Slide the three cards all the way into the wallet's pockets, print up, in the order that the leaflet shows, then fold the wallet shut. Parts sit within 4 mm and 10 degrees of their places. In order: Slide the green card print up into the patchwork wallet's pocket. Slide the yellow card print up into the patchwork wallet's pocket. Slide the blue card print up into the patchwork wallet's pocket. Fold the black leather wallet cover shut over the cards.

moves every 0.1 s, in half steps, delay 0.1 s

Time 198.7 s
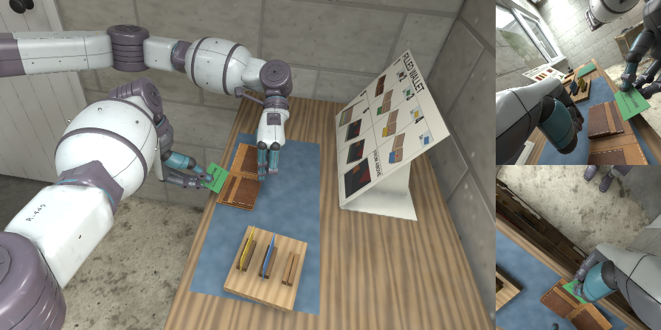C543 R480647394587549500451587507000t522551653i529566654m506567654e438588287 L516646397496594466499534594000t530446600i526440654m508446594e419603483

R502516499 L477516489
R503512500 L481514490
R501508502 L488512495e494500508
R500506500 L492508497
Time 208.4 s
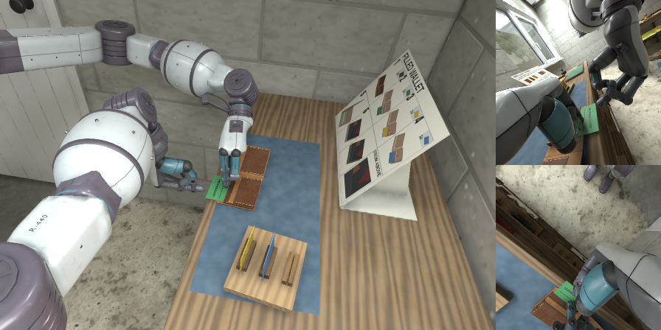C543 R477652395587549503451587507000t532557602i525565655m508554598e438591286 L495653400496594466499534594000t530445600i526440654m508446594e405606499

R500502503 L500496500
Ri501494499m500500499 L503492500
R501502507 L504486499e504488499
R501500507i500500501 L509484498
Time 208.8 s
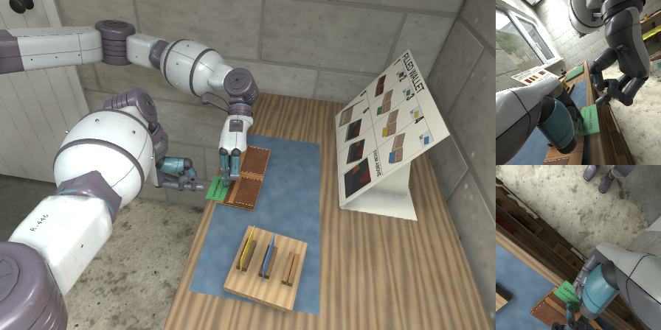C543 R477652395587549502451587507000t530555600i526560654m509555593e438591287 L495652400496594466499534594000t530445600i526440654m508446594e405605499

R501500510 L517484495
R502500511 L527488495
R501502513i500499500 L530492492
R501504513i500500501e501496510 L533496492
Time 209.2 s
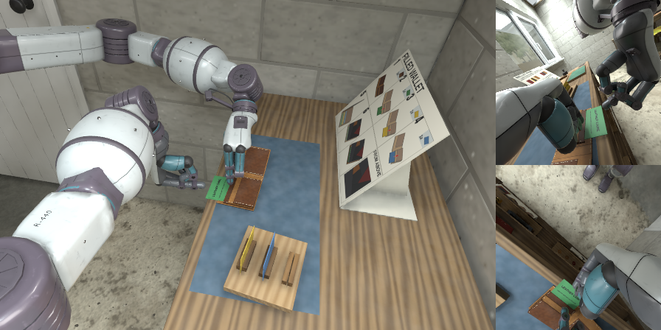C543 R477652397587549503451587507000t530555600i526560653m509555593e438591289 L499649399496594466499534594000t530445600i526440654m508446594e408605496

R501504513 L532498491
R501502513 L532500491
R501504513 L532504491
R502502511 L533502489
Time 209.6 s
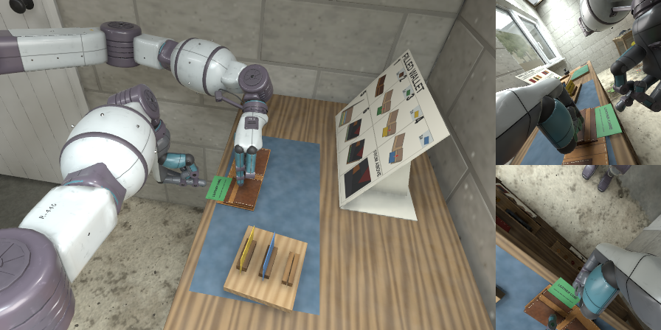C543 R477653400587549502451587507000t530554600i526560654m509555593e438591292 L505649397496594466499534594000t530445600i526440654m508446594e413605490

R502502511 L527502492
R501500510 L520506496e515498484
L511508498
R500500506 L507510499
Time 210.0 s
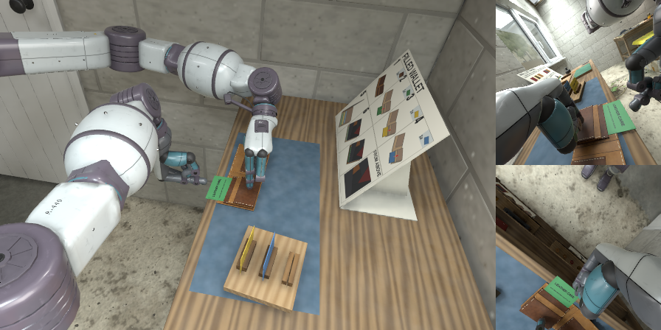C543 R477653402587549502451587507000t530554600i526560654m509555593e439592294 L511650396496594466499534594000t530445600i526440654m508446594e417605486

L503506497
hold
hold
hold
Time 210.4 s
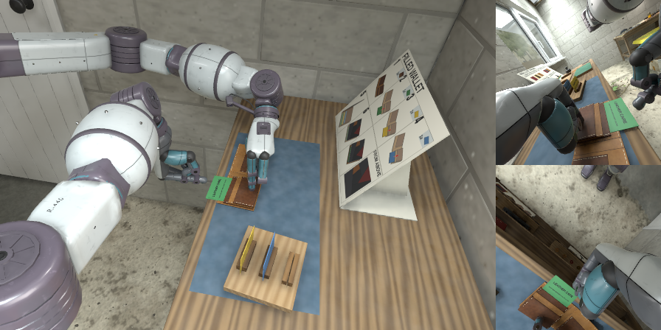C543 R477653403587549503451587507000t530554600i526560654m509555593e439592294 L511651396496594466499534594000t530445600i526440654m508446594e417605485

hold
R505502496
R509504492
R511504491
R510502494
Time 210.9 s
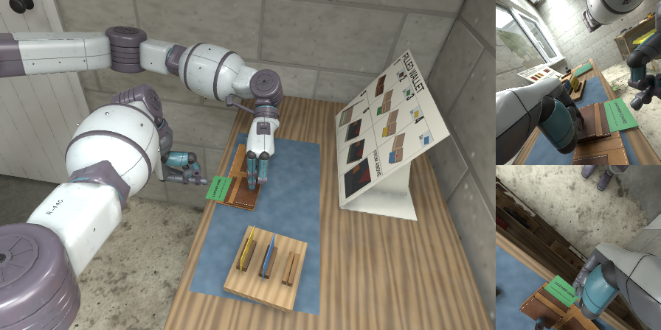C543 R479654401587549503451587507000t530554600i526560654m509555593e439592293 L511651396496594466499534594000t530445600i526440654m508446594e417605485

R510500496 Li500501500
R511500498
R511500498
R513500497
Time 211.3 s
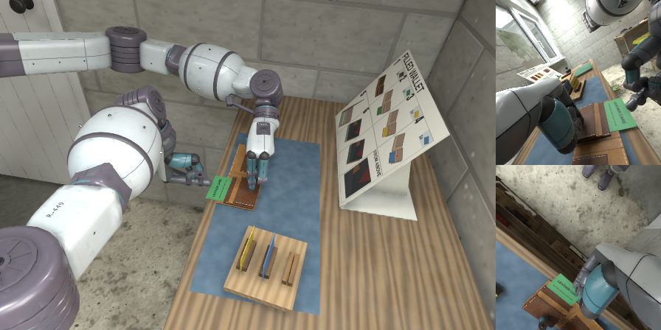C543 R481654401587549503451587507000t530554600i526560654m509555593e439592293 L511651396496594466499534594000t530446600i526440654m508446594e417605485

R513500497
R513500497e499494496
R511500498
R511498498
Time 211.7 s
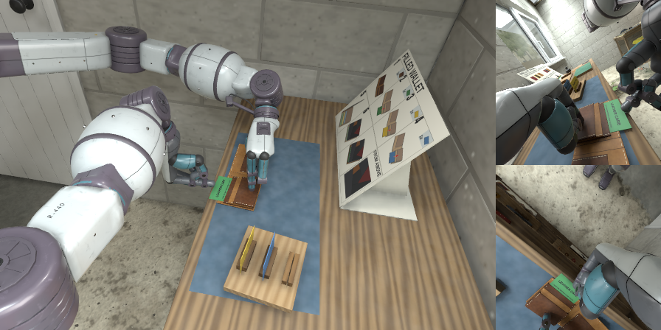C543 R483654400587549502451587507000t530554600i526560654m509555593e438591292 L511651396496594466499534594000t530446600i526440654m508446594e417605485

R510500496
R513498497
R511500498
R509500498
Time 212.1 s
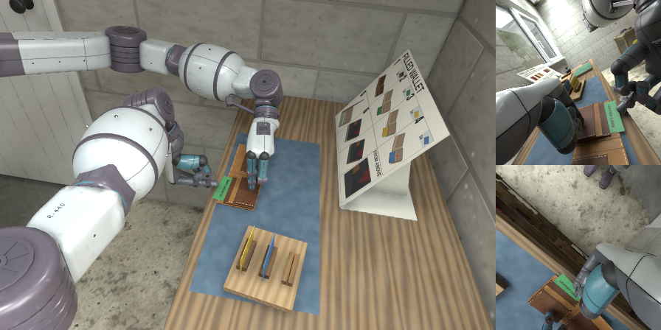C543 R486654400587549503451587507000t530554600i526560654m509555593e438591292 L511651396496594466499534594000t530446600i526440654m508446594e417605485

R509500498
R509498498
hold
Li500501500
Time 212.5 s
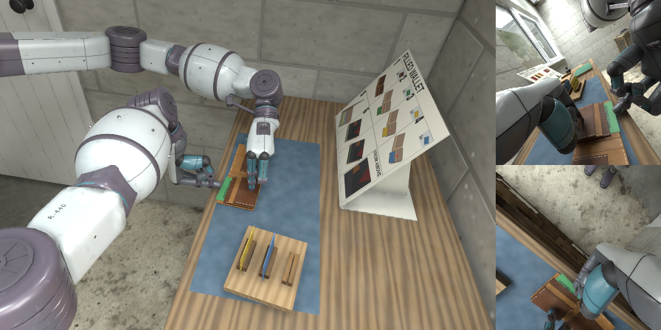C543 R487653399587549503451587507000t530554600i526560654m509555593e438591292 L511651396496594466499534594000t530446600i526440654m508446594e417605485

hold
hold
R500500497 Li500502499
R502498496
R505498496 Li501504499
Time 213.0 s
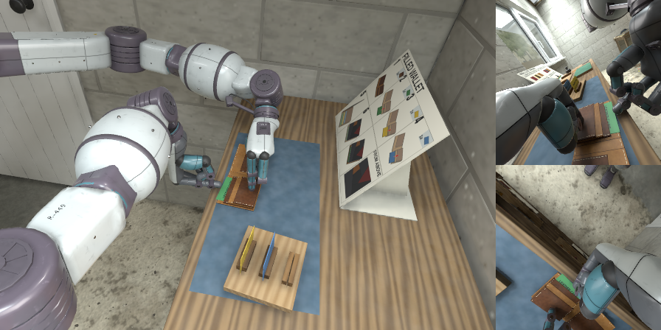C543 R487653399587549503451587507000t530554600i526560654m509555593e438591291 L511651395496594466499534594000t530445600i526440654m508446594e417605485

R505498496 Li500503499
R506500498 Li501504499
R506500498 Li500503499
R507502499 Li500502499
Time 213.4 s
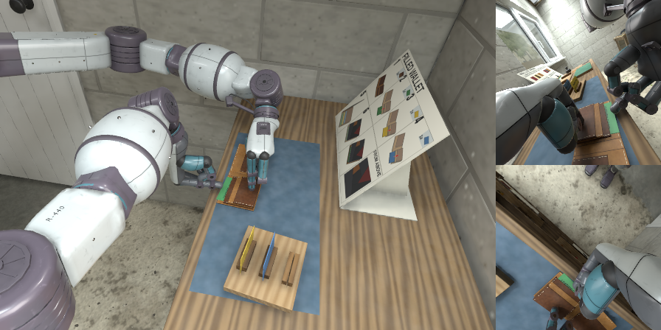C543 R488653398587549503451587507000t530554600i526560654m509555593e438591291 L511651395496594466499534594000t530445600i526441653m508446594e417605485

Li500501500
R504500499
R504500499
hold
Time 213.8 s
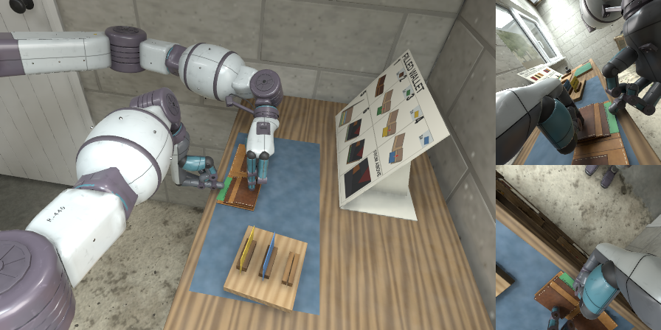C543 R489653398587549503451587507000t530554600i526560654m509555593e438591291 L511651396496594466499534594000t530445600i526441654m508446594e417605485

hold
hold
R500502500 Li500502499
R502504499
Li500501499
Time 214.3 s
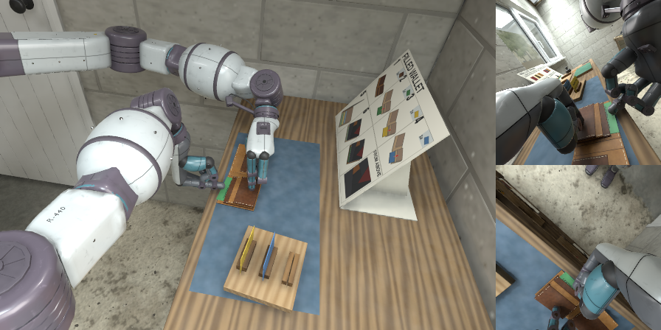C543 R489653398587549503451587507000t530554600i526560654m509555593e438591291 L511650395496594466499534594000t530445600i526441653m508446594e417605485

Li500501500
R503502497 Li500498501
R506502498 Li500499500
R506502498 Li500502499
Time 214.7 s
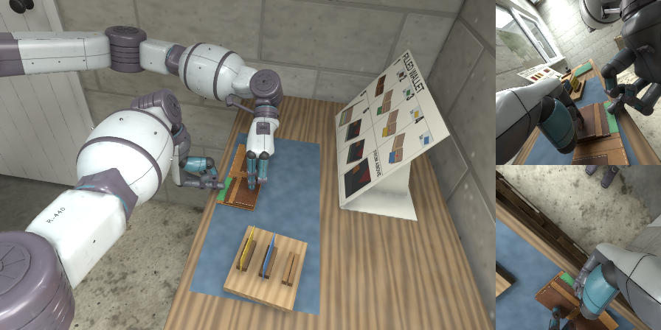C543 R490653398587549503451587507000t530554600i526559653m509555593e438592290 L511651396496594466499534594000t530446600i526440654m508446594e417605485

R507502499i499501500
Li500501499
R506502500 Lt500499500
R504500499
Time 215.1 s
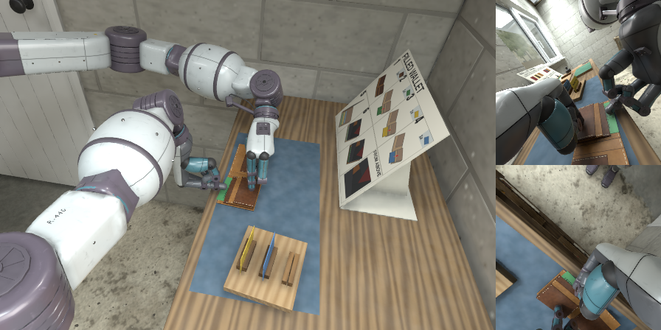C543 R491654397587549502451587507000t530554600i526559653m509555593e438592290 L511651395496594466499534594000t530446600i526441653m508446594e417605485

Ri499502501 Li500499500
hold
hold
R500498500
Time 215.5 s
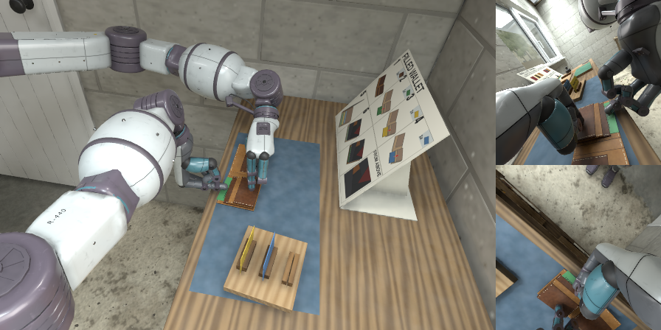C543 R491653397587549503451587507000t530554600i526559653m509555593e438592290 L511651396496594466499534594000t530446600i526441653m508446594e417605485

R498496501i500501500
R491496502
R483496502 Li499498501
R480498502i500498500
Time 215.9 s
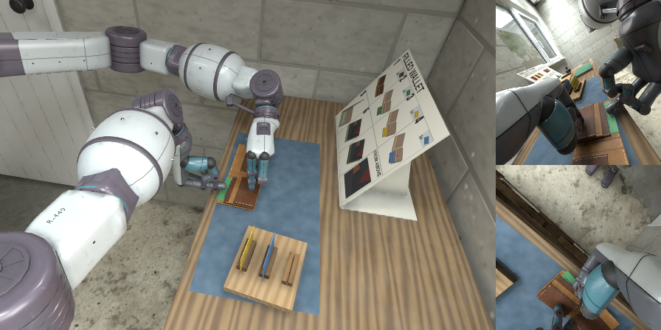C543 R489653397587549503451587507000t530555600i526560653m509555593e438591290 L511651396496594466499534594000t530446600i526440654m508446594e417605485

R483500502i500497499e500494497
R487506501i500499500 Li499500500
R492506499i500501501 Li499500500
R497506500i500499500 Li500501500
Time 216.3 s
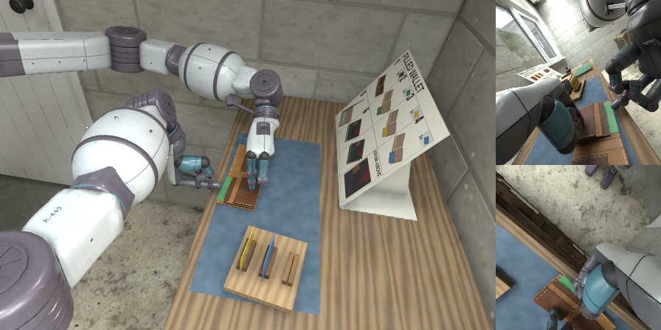C543 R486653398587549503451587507000t530555600i526560654m509555593e438591290 L511651396496594466499534594000t530446600i526439654m508446594e417605485

R502502499i500499500
R504502499
R506500500
R506500500
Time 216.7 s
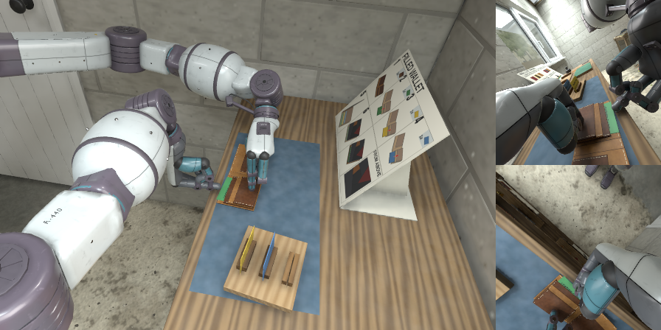C543 R487654397587549503451587507000t530554600i526560654m509555593e438591290 L511651395496594466499534594000t530445600i526440654m508446594e417605485

Li500502499
R504500499
R504500499 Li500501500
R506500498 Li500499500
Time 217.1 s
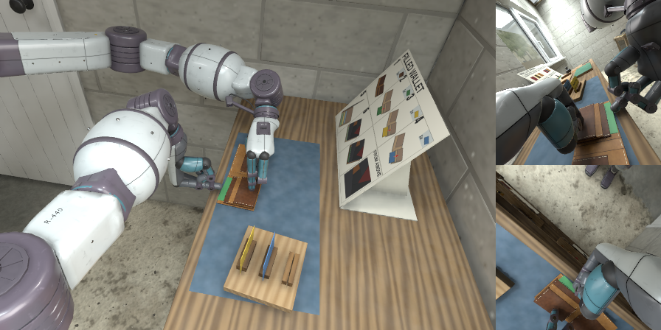C543 R488653397587549503451587507000t530554600i526560654m509555593e438591290 L511651395496594466499534594000t530445600i526440654m508446594e417605485

Li499500500
Li500501500
Li500499500
Li500503499
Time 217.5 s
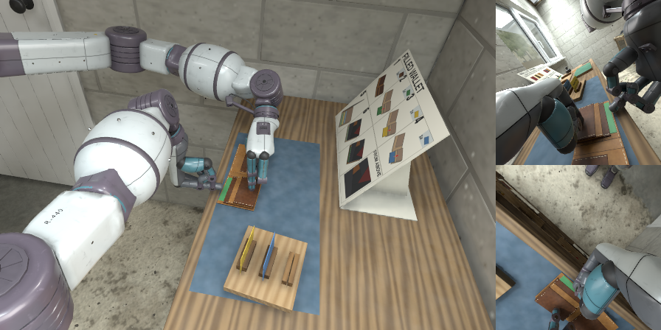C543 R488653397587549503451587507000t530554600i526560654m509555593e438591290 L511651396496594466499534594000t530445600i526439654m508446594e417605485

Li500503499
L500500500
R503500500
hold
R504500502
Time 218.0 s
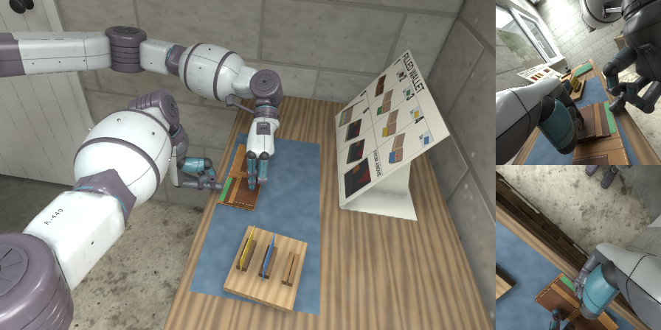C543 R488653397587549502451587507000t530554600i526560654m509555593e438591290 L511651396496594466499534594000t530446600i526440654m508446594e417605485

R504500502
hold
hold
R502502499
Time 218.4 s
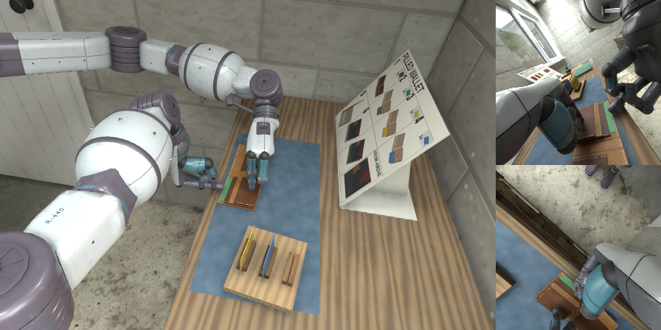C543 R489654397587549503451587507000t530554600i526560654m509555593e438591290 L511651396496594466499534594000t530446600i526440654m508446594e417605485

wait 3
R487490503
R473478505
R466470503
R469470501
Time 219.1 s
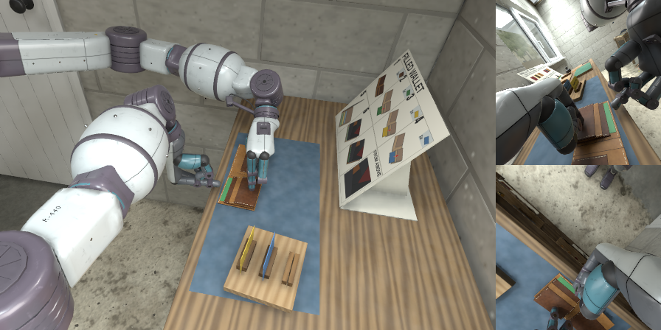C543 R484649398587549503451587507000t530554600i526560654m509555593e438590290 L511651396496594466499534594000t530446600i526441654m508446594e417605485

R475468498
R479466497e500476494
R487476498 Li500501499
hold
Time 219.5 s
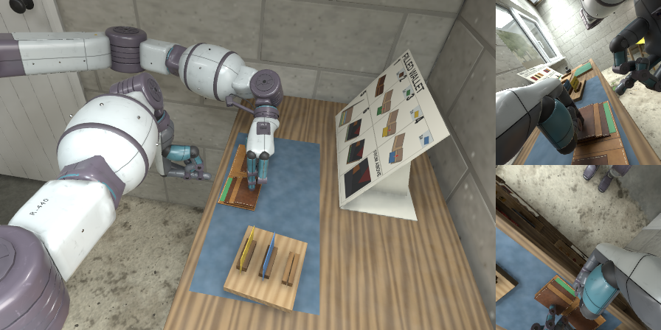C543 R480644397587549503451587507000t530554600i526560654m509555593e438586289 L511651396496594466499534594000t530446600i526441654m508446594e417605485

hold
Li500499500
Ri500501500
Rt500501505i499511503m500500505
Rt497491535i497533506m499504525
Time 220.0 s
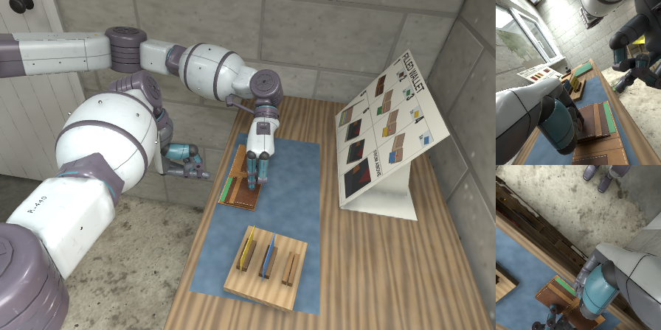C543 R480644397587549503451587507000t530554601i526562654m509554594e438586289 L511651396496594466499534594000t530446600i526441653m508446594e417605485

Rt494462552i498553503m497530550
Rt493440542i503553498m497558551 Li499498501
Rt495444516i506532496m499567531
Rt498471501i506518496
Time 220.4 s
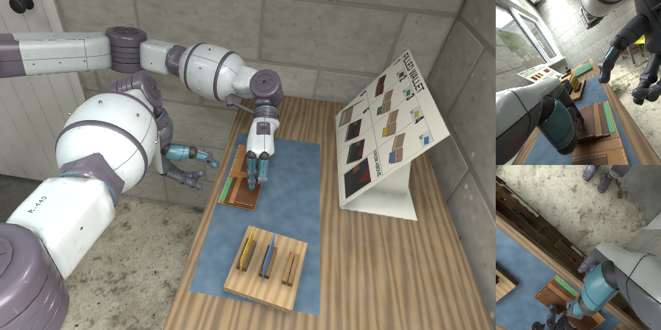C543 R480644397587549503451587507095t522500654i527620656m505609654e438586289 L511651396496594466499534594000t530446600i526440654m508446594e417605485

Rt499488498m500521500 Li500499500
Rt500495499
Rt500497499m500503500
Rt500503501i500499501m500498501
R499498498500498500500t500507501i500495501m500494500
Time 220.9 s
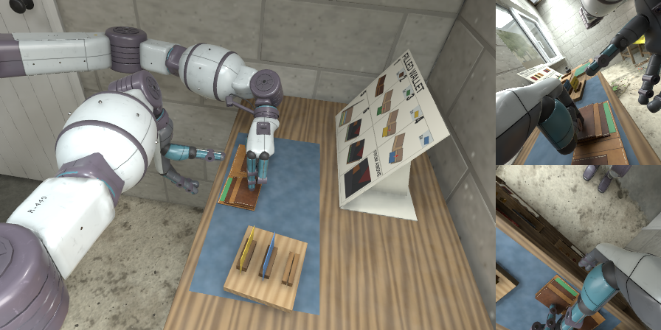C543 R480644397587549503451587507119t522487652i530629654m506630654e438586289 L511651396496594466499534594000t530446600i526440654m508446594e417605485

R499494496497494503500t500510501i500492501m500491500
R502490490493488504500t500511500i500491500m500490500
R505486485489482502500t500510500i500490500m500490500 Li499498501
R506484479484478503500t500510500i500490500m500490500
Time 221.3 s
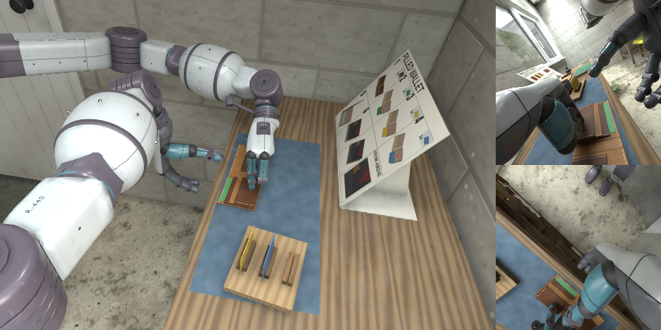C543 R480642396586551506449586501098t522500653i530618655m506619655e438584287 L511651396496594466499534594000t530446600i526440654m508446594e417605485

R506480476481474506500t500510500i500490500m500490500 Li499499500
R507478475480472507500t500511500i500490500m500489500
R507478475480470507500t500511500i500490500m500489500 Li500501500
R506480473480472507500t500510500i500490500m500489500
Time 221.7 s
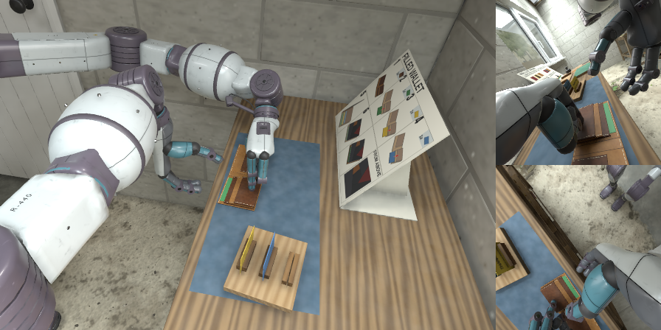C543 R481638392582555515448583480072t522513653i530605655m506605655e437578284 L511651396496594466499534594000t530445600i526439654m508446594e417605485

R507480475478472506500t500509500i500489500m500489500e494466487
R510480475478472506500t500508500i500489500m500489500
R510482475478472506500t500509500i500489500m500489500
R509484474480472507500t500509500i500490500m500490500
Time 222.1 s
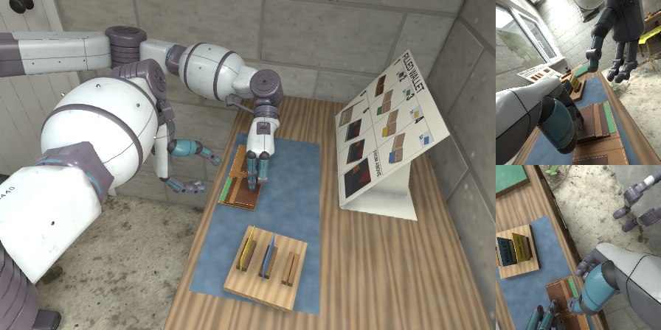C543 R482634387575562523451576458046t522524653i530591655m506591655e436572281 L511651396496594466499534594000t530445600i526440654m508446594e417605485

R512484474481470506500t500510500i500490500m500490500
R512484474481470506500t500510500i500489500m500490500 Li500501500
R511486477478472506500t500511500i500493500m500495500
R510486478478472506500t500504500i500495500m500494500
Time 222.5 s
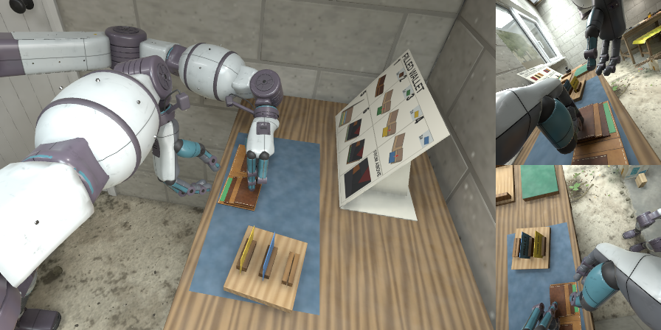C543 R484631382566569529459567438021t522536654i530577655m506578655e434568279 L511651396496594466499534594000t530445600i526440654m508446594e417605485

R508490479478472506500t500504500 Li500501500
R511490477478472506500t500503499i500496499m500498499
R514490477480472504500t500502500i500499500 Li500502499
R516490476481470506500m500499500
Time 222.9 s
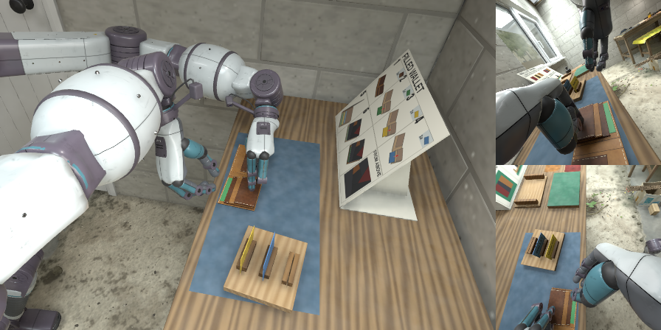C543 R486629377557576531471554421011t522542653i530573655m506574654e433564278 L511651396496594466499534594000t530445600i526440654m508446594e417605485

R516492476480470507500i500501500m500500501 Li500503499
R517492477478472506500e494476500
R516492478478472506500 Li501503499
R517490480480472504500 Li500502499
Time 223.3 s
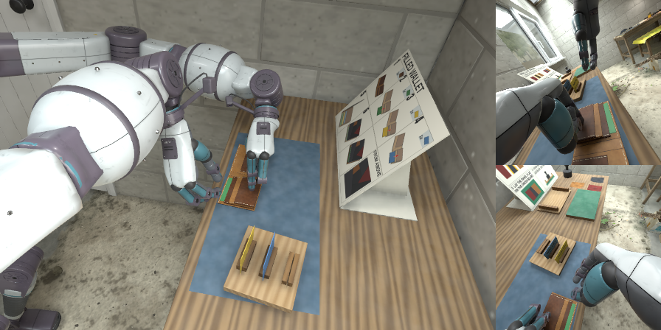C543 R488628372547583531486541410011t522542654i530574655m506574655e432560277 L511651395496594466499534594000t530445600i526441653m508446594e417606485

R520490480480472504500
R521494482480470504500 Li500501500
R520494480480470507500 Li500499500
R520492480480472507500 Li500499500
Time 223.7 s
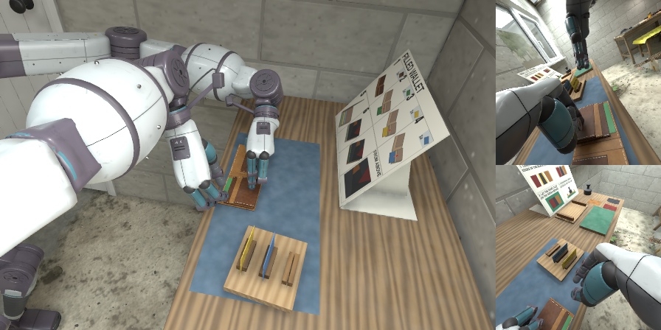C543 R492627368537589527505527404011t522542654i530574655m506574655e431556276 L511650396496594466499534594000t530445600i526442653m508446594e417605486

R520494480480472504500 Li500500499
R520496483480470504500 Li499497501
R520496483480470504500 Li499496502
R520494483480472504500e494478502 Li500501500
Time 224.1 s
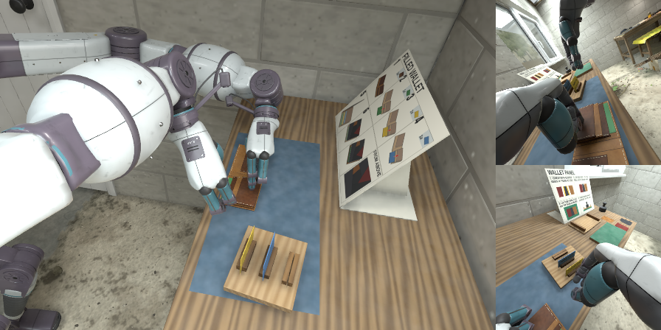C543 R495626364527594521524514404011t522542654i530574655m506574655e430553276 L511650396496594466499534594000t530445600i526440653m508446594e417605486

R518496484478472506500 Li500500499
R517496485478470506500 Li501504498
R515500487481470506500 Li501504499
R515500487481472506500 Li501506499
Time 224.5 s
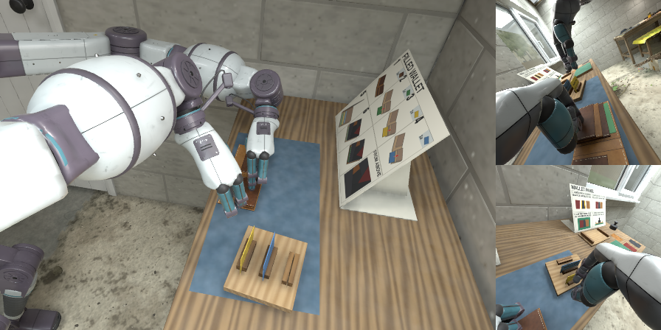C543 R499625360520597511544501410011t522542654i530574655m506574655e429550277 L511651396496594466499534594000t530445600i526439653m508446594e417605485

R517498485480472504500 Li501507498
R515500487480470504500 Li501507497
R516500488480470504500 Li501505498
R515504487481472506500
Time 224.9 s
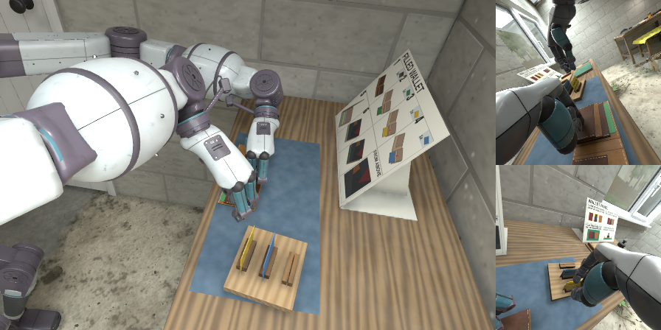C543 R501625357514599501562492422011t522542654i530574655m506574655e429548277 L511650396496594466499534594000t530446600i527444652m508446594e417605485

R516508488481472506500
R516510488481470506500
R516510488478470506500
R515510490480470504500 Li500502499
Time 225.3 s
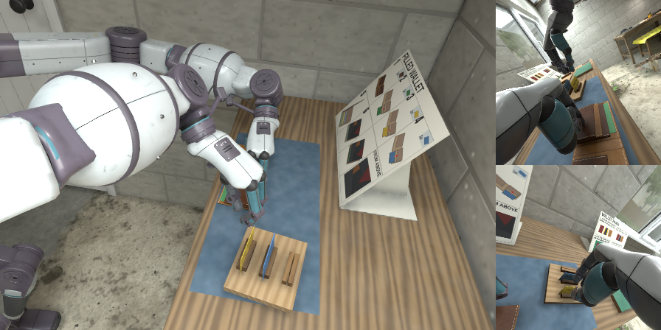C543 R505626354511599489577485438011t522542654i530574655m506574655e428546277 L511650396496594466499534594000t530446600i527445652m508446594e417605485

R512512492480472504500
R509516492481472506500
R509518495481470506500e497490503 Li500502499
R508524493483472505500
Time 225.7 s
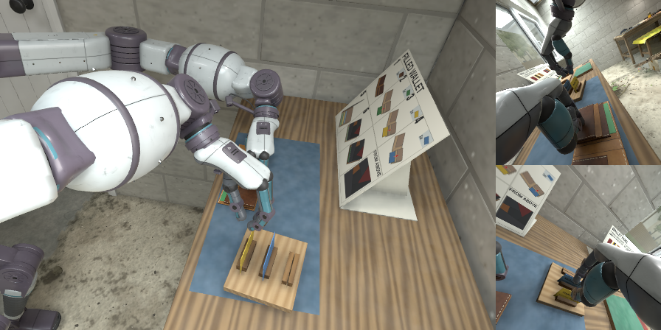C543 R507629351510597477589481458011t522542654i530574655m506574655e428545277 L511650396496594466499534594000t530445600i527445652m508446594e417605485

R505528496484476503500
R502538496490486504500 Li500503499
R502540499496494501500 Li500503498
R502536499 Li500503498
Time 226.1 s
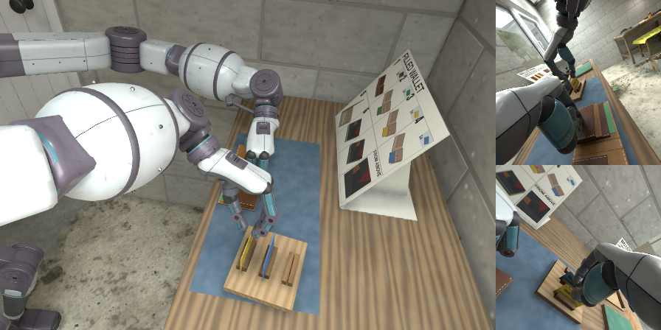C543 R508635350511594469594480473011t522542654i530574655m506574655e429547278 L511650396496594466499534594000t530445600i527445652m508446594e417605485

R502526499
R500518500
R501514502
R501508502 Li500503499
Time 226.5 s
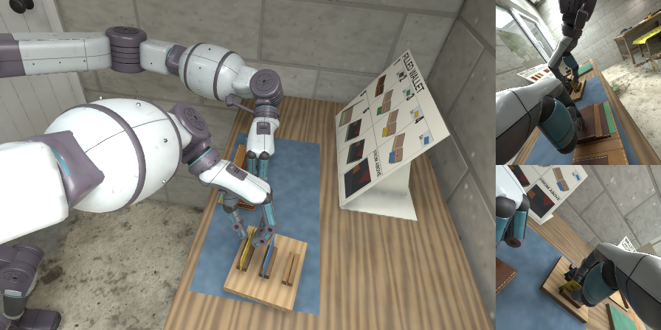C543 R508640350511594469594480473011t522542654i530574655m506574655e429549278 L511650396496594466499534594000t530445600i527446651m508446594e417605485

Li500504499
R500500500 Li501505498
Li501505497
hold
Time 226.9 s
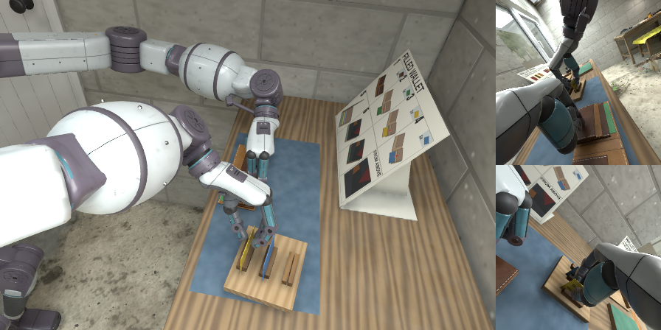C543 R508641350511594469594480473011t522542654i530574655m506574655e430549278 L511650396496594466499534594000t530445600i528450649m508446594e417605485

R500502500
R502506499 Li500502499
R503508500 Li500503499
hold
hold
